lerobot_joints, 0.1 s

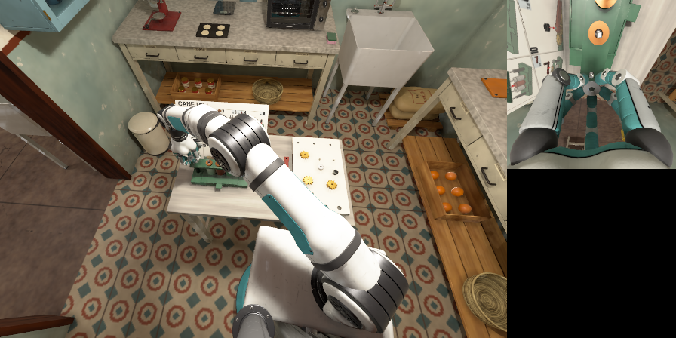R joints -56 65 59 0 56 -87, 452 577 131, 0 0 -100, -79 61 0, 24, tips 0 -21 146, 21 -6 146, 12 17 146, -11 16 146, -19 -5 147. Torso joints 869. Base. Camera 7 205 925, 49 10 -87, 20 -98 0
{"j1.pos": -55.8, "j2.pos": 65.2, "j3.pos": 58.5, "j4.pos": 0.0, "j5.pos": 56.3, "j6.pos": -86.6, "grip.pos": 15, "thumb_x.pos": 0.0, "thumb_y.pos": -20.7, "thumb_z.pos": 146.2, "index_x.pos": 20.6, "index_y.pos": -6.1, "index_z.pos": 146.4, "middle_x.pos": 11.8, "middle_y.pos": 16.6, "middle_z.pos": 146.2, "ring_x.pos": -10.8, "ring_y.pos": 16.1, "ring_z.pos": 145.6, "little_x.pos": -19.0, "little_y.pos": -5.4, "little_z.pos": 146.8, "t1.pos": 868.8, "forward.pos": 0.0, "left.pos": 0.0, "turn_left.pos": 0.0}

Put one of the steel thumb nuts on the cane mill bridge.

{"j1.pos": -55.5, "j2.pos": 65.8, "j3.pos": 58.4, "j4.pos": -0.4, "j5.pos": 56.3, "j6.pos": -86.6, "grip.pos": 6, "thumb_x.pos": 0.0, "thumb_y.pos": -14.0, "thumb_z.pos": 143.1, "index_x.pos": 10.3, "index_y.pos": -3.5, "index_z.pos": 142.0, "middle_x.pos": 6.8, "middle_y.pos": 9.3, "middle_z.pos": 142.1, "ring_x.pos": -5.8, "ring_y.pos": 8.7, "ring_z.pos": 141.3, "little_x.pos": -6.1, "little_y.pos": -1.8, "little_z.pos": 140.5, "t1.pos": 868.8, "forward.pos": -0.1, "left.pos": 0.1, "turn_left.pos": 0.0}
